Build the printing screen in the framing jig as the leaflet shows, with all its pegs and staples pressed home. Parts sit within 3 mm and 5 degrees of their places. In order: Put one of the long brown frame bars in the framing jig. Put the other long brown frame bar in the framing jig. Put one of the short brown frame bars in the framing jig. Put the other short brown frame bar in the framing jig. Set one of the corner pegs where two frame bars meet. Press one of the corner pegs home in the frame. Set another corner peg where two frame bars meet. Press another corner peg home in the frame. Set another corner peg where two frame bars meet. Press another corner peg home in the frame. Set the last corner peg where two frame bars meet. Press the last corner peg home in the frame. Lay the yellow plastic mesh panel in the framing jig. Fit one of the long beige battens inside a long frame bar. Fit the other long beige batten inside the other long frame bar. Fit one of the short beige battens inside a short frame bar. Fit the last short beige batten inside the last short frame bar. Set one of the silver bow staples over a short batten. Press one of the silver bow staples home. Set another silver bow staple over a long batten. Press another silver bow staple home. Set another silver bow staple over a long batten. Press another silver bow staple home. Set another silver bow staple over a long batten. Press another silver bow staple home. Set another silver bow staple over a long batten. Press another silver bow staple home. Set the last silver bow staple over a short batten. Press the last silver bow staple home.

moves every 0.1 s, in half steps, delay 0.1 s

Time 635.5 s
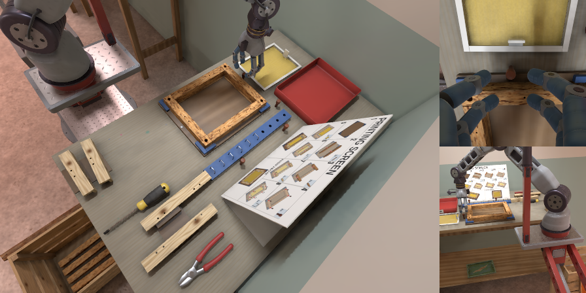C564 R540654408500600500565500424040t518470647i518525647m482525647r482474647e460541401

Rt500513496i500478493m500478493r500522493
Rt500503500i500499500m500499500r500501500
Rt500506499i500496499m500496499r500504499
Rt500498502i500511503m500511503r500490503
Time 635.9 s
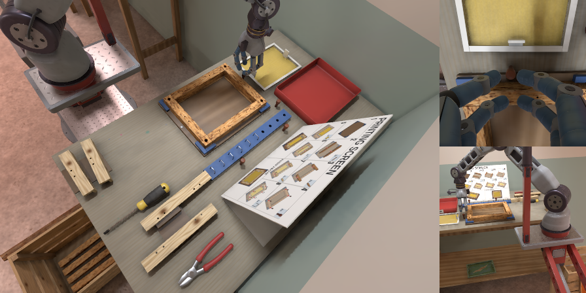C564 R540654408500600500565500424020t518479646i518515645m482515645r482485645e460541401

hold
hold
R499502502495500506500t500499500
R499504502488500514500
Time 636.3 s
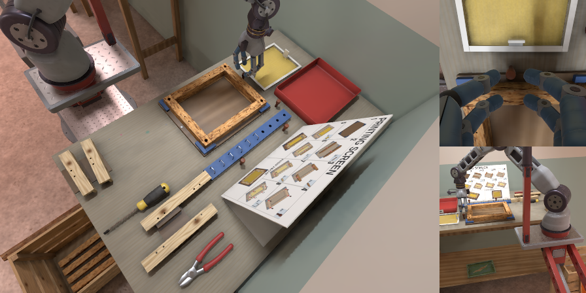C564 R539654408500600500565500424029t518478647i518523647m482523647r482478647e460542402

R500506500485500519500r500499500
R500502500484500518500
R499504502483500520500
R499504502483500520500
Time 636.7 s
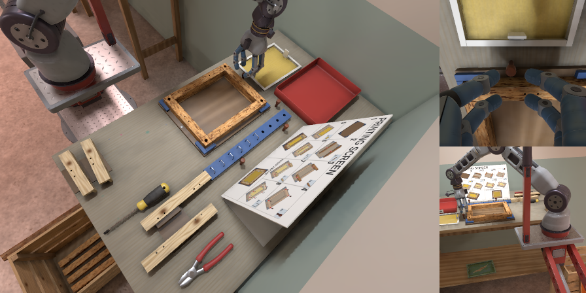C564 R539654408487598489565500424030t518477647i518523647m482523647r482477647e466549406

R500506500483500520500
R499504502483500520500
R499504502483500520500
R498504499483500520500
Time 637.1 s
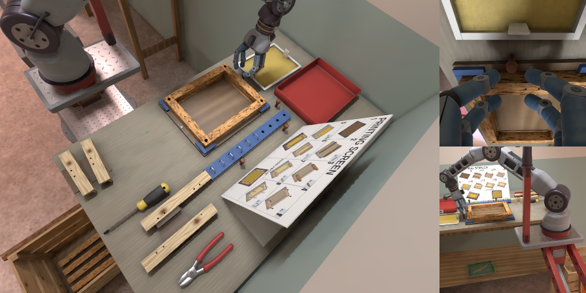C564 R538655407472593477565500424030t518477647i518523647m482523647r482477647e472558409

R498504499486500518500
R499504502489500512500
R499502502494500508500
R500502500
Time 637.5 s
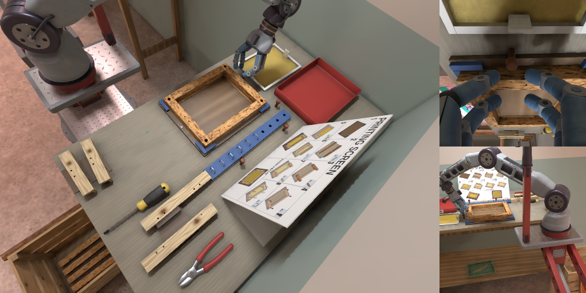C564 R538656407463587469565500424030t518477647i518523647m482523647r482477647e475566412

hold
hold
hold
R500508500
R500516500
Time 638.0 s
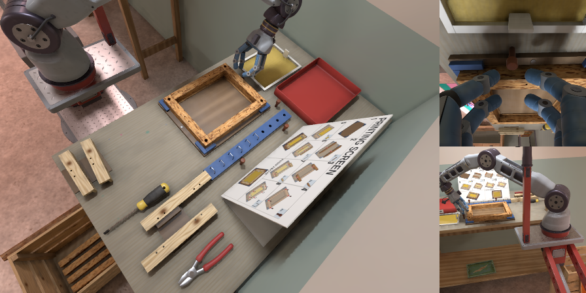C564 R538656407462587468565501424030t518477647i518523647m482523647r482477647e476566412

R500520500
R500518500
R500516500
R500512500
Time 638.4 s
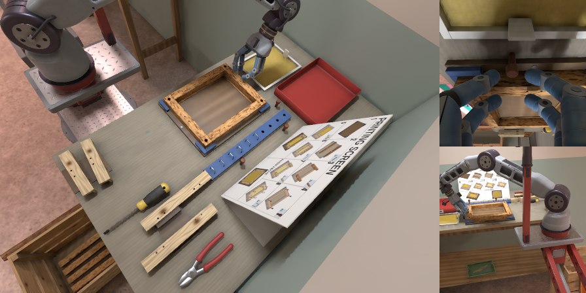C564 R538660407462587468565501424030t518477647i518523647m482523647r482477647e476568412

hold
hold
hold
R502502501t500503500i500497500m500496500r500504500
Rt500505500i500495500m500495500r500505500
